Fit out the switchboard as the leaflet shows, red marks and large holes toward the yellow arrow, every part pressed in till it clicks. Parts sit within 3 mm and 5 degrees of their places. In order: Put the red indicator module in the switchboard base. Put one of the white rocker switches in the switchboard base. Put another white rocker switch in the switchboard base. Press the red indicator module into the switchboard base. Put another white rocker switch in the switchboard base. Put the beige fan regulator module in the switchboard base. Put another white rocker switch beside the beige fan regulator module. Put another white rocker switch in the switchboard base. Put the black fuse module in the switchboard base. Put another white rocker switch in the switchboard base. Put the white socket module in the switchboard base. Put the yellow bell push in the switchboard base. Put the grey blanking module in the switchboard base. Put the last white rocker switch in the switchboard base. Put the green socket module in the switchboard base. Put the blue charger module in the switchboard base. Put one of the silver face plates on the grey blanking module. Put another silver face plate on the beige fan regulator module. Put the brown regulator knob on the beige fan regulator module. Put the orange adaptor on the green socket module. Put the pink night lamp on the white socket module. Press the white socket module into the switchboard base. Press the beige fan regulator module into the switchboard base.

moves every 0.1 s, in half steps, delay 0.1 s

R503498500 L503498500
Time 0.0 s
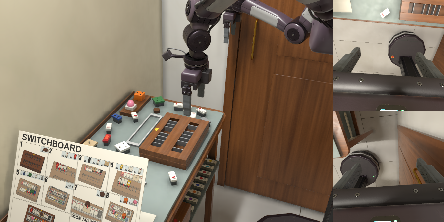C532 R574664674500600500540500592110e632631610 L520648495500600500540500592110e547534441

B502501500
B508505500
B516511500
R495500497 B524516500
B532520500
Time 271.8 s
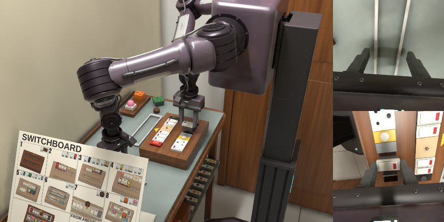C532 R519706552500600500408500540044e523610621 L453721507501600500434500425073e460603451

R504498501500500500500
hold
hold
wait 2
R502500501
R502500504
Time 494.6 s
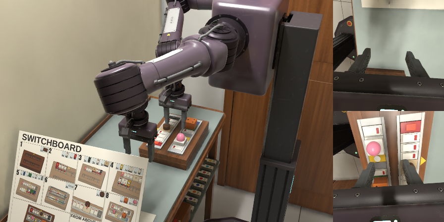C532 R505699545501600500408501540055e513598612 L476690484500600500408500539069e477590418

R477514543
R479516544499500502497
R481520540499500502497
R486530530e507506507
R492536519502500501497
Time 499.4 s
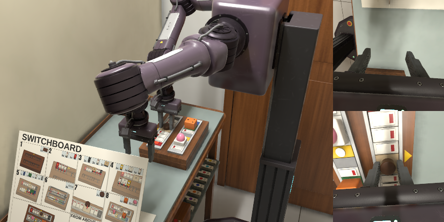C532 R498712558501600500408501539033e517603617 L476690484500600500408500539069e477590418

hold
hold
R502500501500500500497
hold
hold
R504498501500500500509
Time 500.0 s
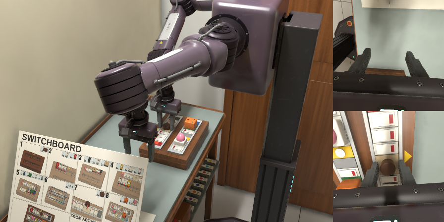C532 R498712558501600500408501539039e517603617 L476690484500600500408500539069e477590418

hold
R502498501
hold
hold
R503500500499500502497
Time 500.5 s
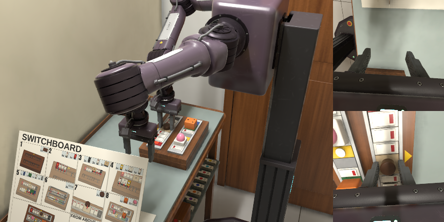C532 R498712558501600500408501539038e517603617 L476690484500600500408500539069e477590418

hold
hold
R502498501500500500496
hold
hold
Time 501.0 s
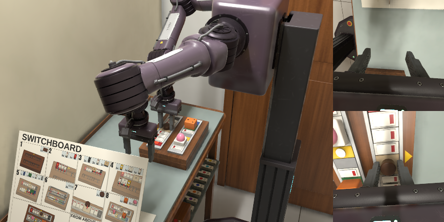C532 R498712557501600500408501539034e518603617 L476690484500600500408500539069e477590418

R503502502
R503506502
R503508502
R503508502500500500505
R503512502
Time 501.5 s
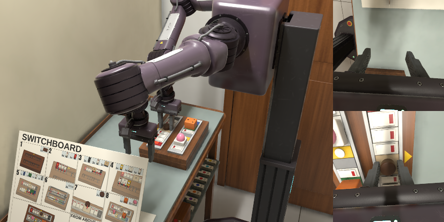C532 R498712558500600500408500539034e518603617 L477690484500600500408500539069e477590418

R503514502
R503518502
R500520503501500498497
R502524501
R500526503
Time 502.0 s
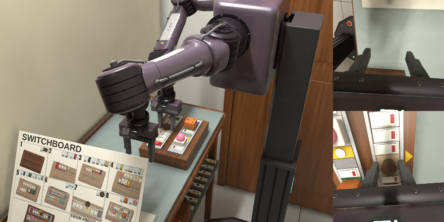C532 R498712557500600500408500539038e517603616 L477690484500600500408500539069e477590418

R500526503500500500509
hold
R503526502501500498497
R502526501501500498496
R502526501500500500509
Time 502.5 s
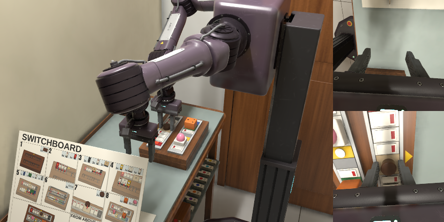C532 R498712557500600500408500539037e517604617 L477690484500600500408500539069e477590418

hold
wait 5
R502520501
R502512504
R502504504
R503498502
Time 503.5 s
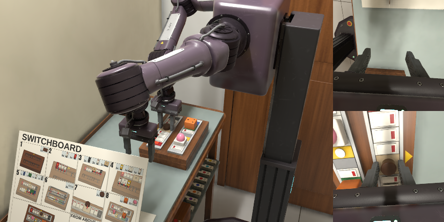C532 R498712557500600500408500539037e518604617 L476690484500600500408500539069e477590418

R502496501
R503496500498500499503
R504498501500500500503
R504500501500500500503
R503500500500500500503
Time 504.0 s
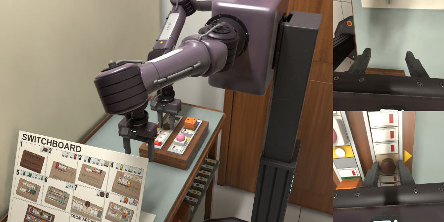C532 R498712558500600500408500539036e518603617 L476690484500600500408500539069e477590418

R502500501500500500503
R502500501500500500497
hold
hold
hold
R503500500500500500497
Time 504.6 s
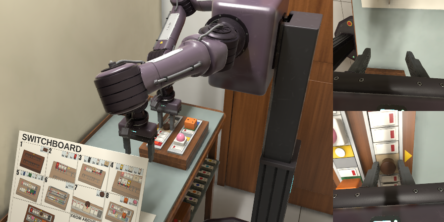C532 R498712558501600500408501539036e518603617 L476690484500600500408500539069e477590418

R502500501500500500496
hold
R502498501500500500497
Re497494498
hold
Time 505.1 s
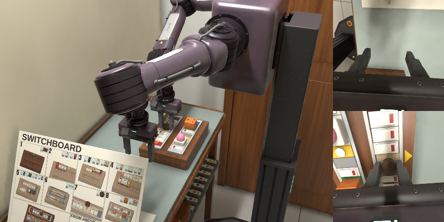C532 R498712558501600500408501539030e517603617 L476690484500600500408500539069e477590418

hold
hold
hold
R503500502
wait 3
R503500500499500502490
hold
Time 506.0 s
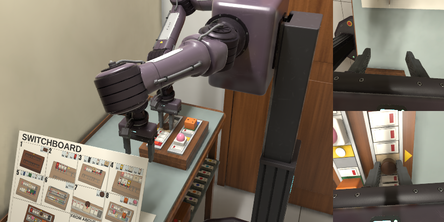C532 R498712558501600500408501539030e518603617 L476690484500600500408500539069e477590418

R503500502500500500500
hold
hold
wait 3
R503492500
R503484500
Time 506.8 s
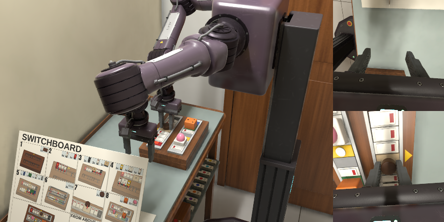C532 R498712558501600500408501539029e518602617 L476690484500600500408500539069e477590418

R503482500
R501482498
R501482498
R502482501
hold
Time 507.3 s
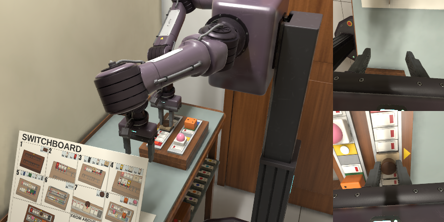C532 R498707557501600500408501539029e518600618 L476690484500600500408500539069e477590418

hold
hold
R503504502
R503510502
R503512502
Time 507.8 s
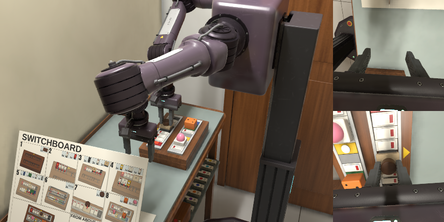C532 R498708558501600500408501539029e518600618 L476690484500600500408500539069e477590418

R503512502
hold
hold
hold
R504502501
R504506501
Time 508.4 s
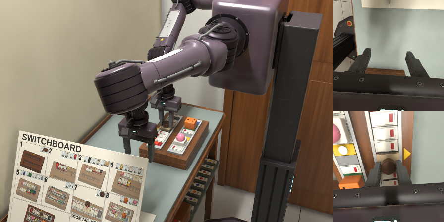C532 R498709558501600500408501539029e518602618 L476690484500600500408500539069e477590418

R503506500
R503504500
R503504500
R503504500
R503502500
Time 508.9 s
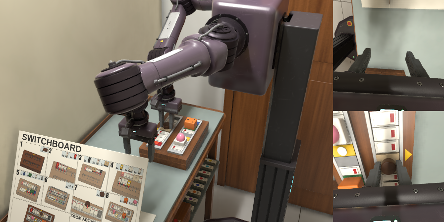C532 R498711558501600500408501539029e518603617 L476690484500600500408500539069e477590418

hold
hold
R502502501
R502506501
R503506502
R503506502
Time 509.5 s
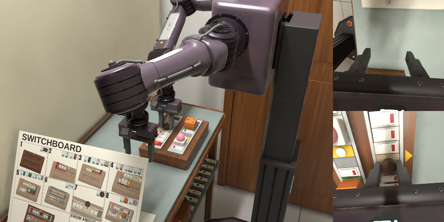C532 R498712558501600500408501539029e518603617 L476690484500600500408500539069e477590418

R503510502
R503512502
R503516502
R503520502
R503522502e496508492
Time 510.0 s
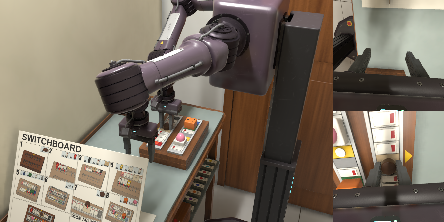C532 R498712558500600500408500539029e518604617 L477690484500600500408500539069e477590418

R503524502
hold
R503524502
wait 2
R503526502500500500514
R503526502500500500504
R503528502
hold
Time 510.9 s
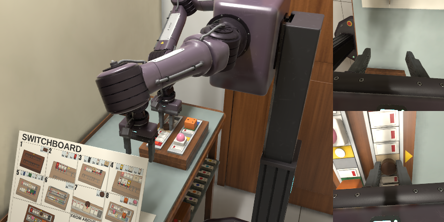C532 R498712558500600500408500539029e517603617 L477690484500600500408500539069e477590418

R503530502
R511532498500500497500
hold
hold
hold
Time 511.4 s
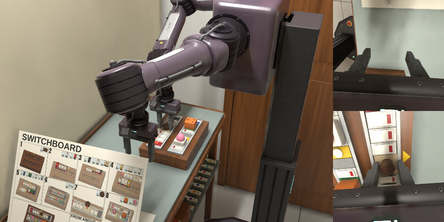C532 R497712558500600500408500539035e517603617 L477690484500600500408500539069e477590418

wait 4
R511526498501500498503
R511522498
R511516498
R513510499
R514504498
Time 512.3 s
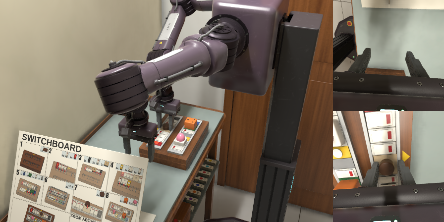C532 R497712558500600500408500539038e517603617 L476690484500600500408500539069e477590418

R514498498
hold
hold
R500498503500500500503
hold
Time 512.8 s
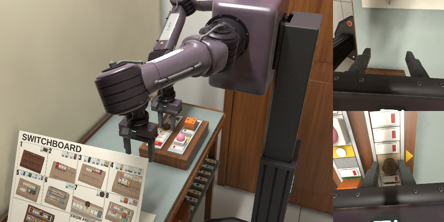C532 R498712558501600501408500539038e517603616 L476689484500600500408500539069e477590418

hold
hold
R504500501499500502495
hold
hold
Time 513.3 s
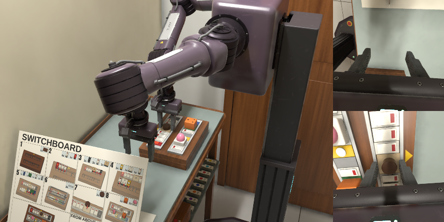C532 R498712558500600500408500539041e518603617 L476690484500600500408500539069e477590418

R502500501500500500505
hold
hold
hold
R502500501500500500497
R500500500
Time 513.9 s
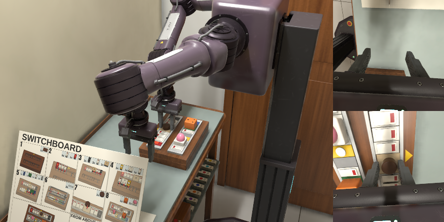C532 R498712558500600500408500539036e518603617 L476690484500600500408500539069e477590418

R500500500
R502500501500500500509
hold
hold
R502500501500500500497
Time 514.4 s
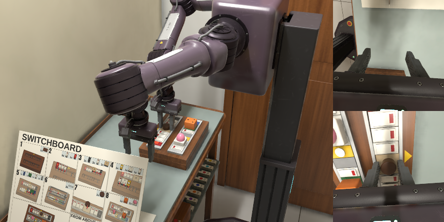C532 R498712558501600500408501539035e517603617 L476690484500600500408500539069e477590418

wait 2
R503498500500500500496
R504498501500500500509
hold
R502500501
hold
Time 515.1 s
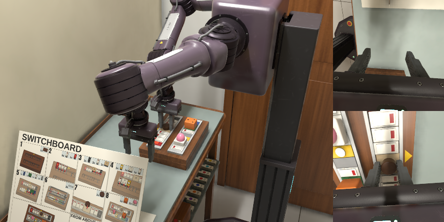C532 R498712558501600500408501539031e517603617 L476690484500600500408500539069e477590418

hold
R503500502499500502497
hold
hold
R503498500500500500497
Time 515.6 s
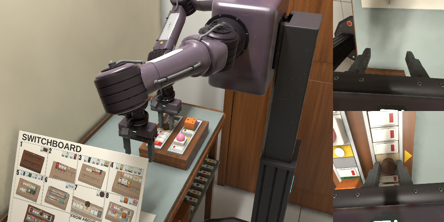C532 R498712558500600500408500539031e518603617 L476690484500600500408500539069e477590418

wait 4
R502498501500500500496
R502498501500500500509
hold
hold
R502500501
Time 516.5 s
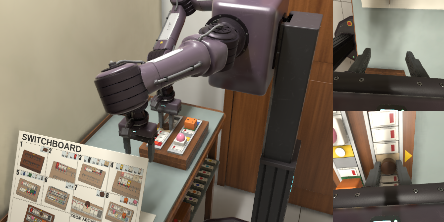C532 R498712558501600500408501539030e518603617 L476690484500600500408500539069e477590418

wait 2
R503502500
R503504500
R504506501
R504506501
R504508501
R504512501
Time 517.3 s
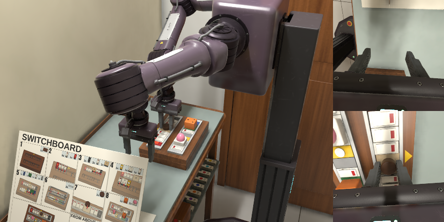C532 R498712558500600500408500539030e518603617 L477690484500600500408500539069e477590418

R504514501
R504516501
R504520501
R503522500
hold
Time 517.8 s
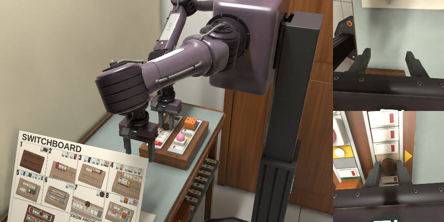C532 R498712558500600500408500539030e518603617 L477690484500600500408500539069e477590418

hold
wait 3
R504518501
R503514502
R503510502
R502506501
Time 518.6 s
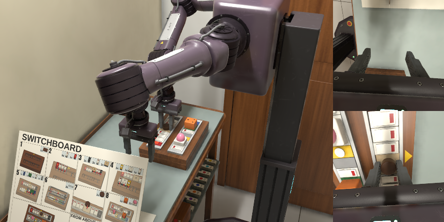C532 R498712558500600500408500539030e518603617 L476690484500600500408500539069e477590418

R502502501
R503500500
hold
hold
hold
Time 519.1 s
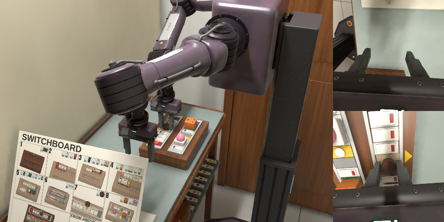C532 R498712558501600500408500539030e518603617 L476690484500600500408500539069e477590418

R503498500
hold
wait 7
R503502502
hold
R503504502
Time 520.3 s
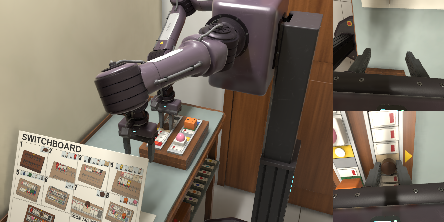C532 R498712558501600500408501539030e518603617 L476690484500600500408500539069e477590418

hold
R503504502
hold
R503506502
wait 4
R503504502
R504502501
R503500502
hold
